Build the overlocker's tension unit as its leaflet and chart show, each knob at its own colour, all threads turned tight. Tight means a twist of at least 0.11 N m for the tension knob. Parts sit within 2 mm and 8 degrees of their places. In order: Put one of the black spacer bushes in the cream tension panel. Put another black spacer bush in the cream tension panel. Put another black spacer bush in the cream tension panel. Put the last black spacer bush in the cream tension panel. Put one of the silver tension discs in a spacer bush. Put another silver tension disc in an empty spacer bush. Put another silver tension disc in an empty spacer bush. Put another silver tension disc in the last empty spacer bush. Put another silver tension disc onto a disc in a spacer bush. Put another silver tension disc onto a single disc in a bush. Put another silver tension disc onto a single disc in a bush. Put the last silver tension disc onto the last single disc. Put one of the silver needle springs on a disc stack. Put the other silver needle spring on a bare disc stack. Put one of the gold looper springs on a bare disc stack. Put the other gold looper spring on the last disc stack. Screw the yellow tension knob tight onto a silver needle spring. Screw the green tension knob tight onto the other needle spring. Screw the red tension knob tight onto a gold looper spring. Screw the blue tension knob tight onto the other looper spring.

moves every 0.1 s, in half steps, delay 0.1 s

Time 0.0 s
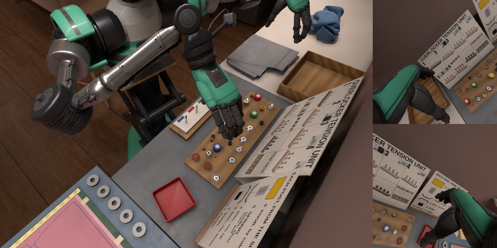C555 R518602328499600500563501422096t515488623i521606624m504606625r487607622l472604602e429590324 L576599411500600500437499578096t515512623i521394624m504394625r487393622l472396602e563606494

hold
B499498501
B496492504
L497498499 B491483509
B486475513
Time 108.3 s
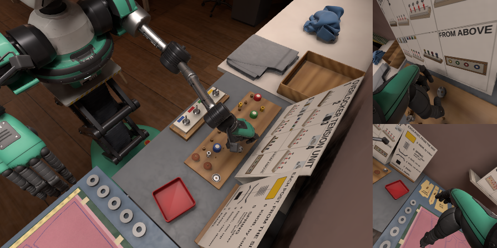C555 R428602296499600500577501436096t515488623i521606624m504606625r487607622l472604602e335595303 L545675346500600500403500475023t517480606i517426607m507457574r490460566l478460559e485630418

L500522500
L500508500
hold
hold
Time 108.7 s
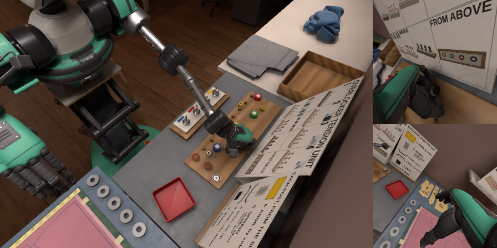C555 R428602296499600500577501436096t515488623i521606624m504606625r487607622l472604602e335595303 L545680346500600500403500475023t517480606i517426607m507457574r490460566l478460559e484630418

Lt500498500i500503500
Lt500496500i500505500
hold
Lt500496500i500505500
Li500505500
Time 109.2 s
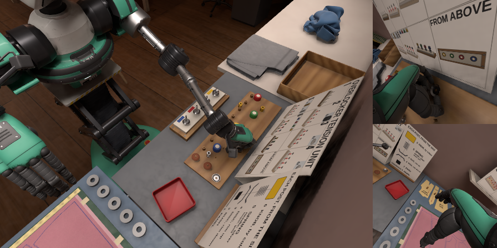C555 R428602296499600500577501436096t515488623i521606624m504606625r487607622l472604602e335595303 L545680346500600500403500475018t517476606i517431607m507457574r490460566l478460559e484631418

Li500505500
Lt501498500i501505500
Lt500501500i500501500
Lt500498499i501503498m500500498r500500498l501500499
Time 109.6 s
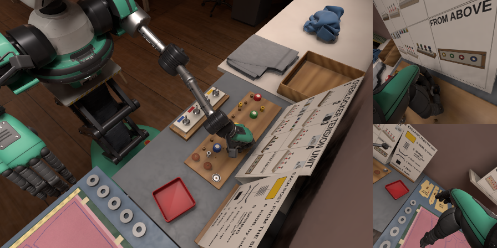C555 R428602296499600500577501436096t515488623i521606624m504606625r487607622l472604602e335595303 L545680346500600500403500475014t517475607i518435608m507457574r490460566l478460559e484630418

Lt500497499m500500497r500500497l501500497
Lt500495499i501504499m500500497
Lm500500497r500500497l500500498
Li500505498m500500497r500500497l500500498
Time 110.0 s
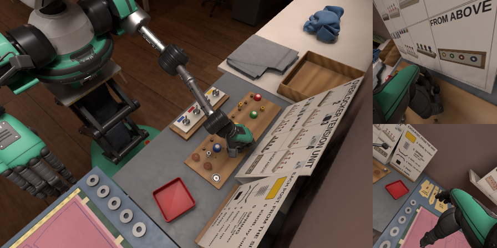C555 R428602296499600500577501436096t515488623i521606624m504606625r487607622l472604602e335595303 L545680346500600500403500475013t518474607i518434608m507457571r490460563l479460556e484630418

Lm500500497l500500498
Lm500500497r500500497l501499498
L500498500
L500488500m500499498r500499498l500499498
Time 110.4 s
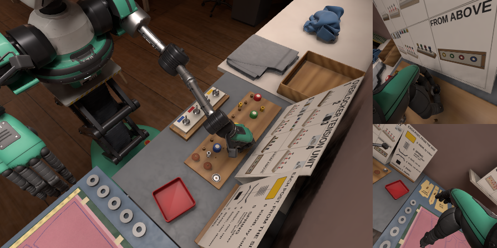C555 R428602296499600500577501436096t515488623i521606624m504606625r487607622l472604602e335595303 L545680346500600500403500475013t518474607i517434608m507457567r490460559l479460554e484630418

L499474503
L489454511500508500500
L476440525498518501500m500500499r500499499e526516559
L458442545496524501500e528528586
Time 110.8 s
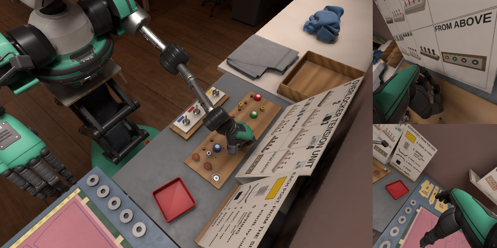C555 R428602296499600501577501436096t515488623i521606624m504606625r487607622l472604602e335595303 L544673347500600500402500479014t518474607i517434608m507456565r490459558l478459552e487632424

L441450563496528501500e523534601
L432462573498530501500e515532606
L427470577498532501500e509526607
L425478576498532501500e501518605
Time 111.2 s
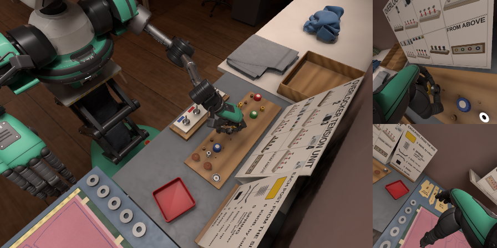C555 R428602296499600501577501436096t515488623i521606624m504606625r487607622l472604602e335595303 L529662363500600496400500502014t518474607i517434608m507456565r490458558l478459552e491639447

L425484576498530501500
L426488578499530503500
L427494577499530503500
L439498563499526503500
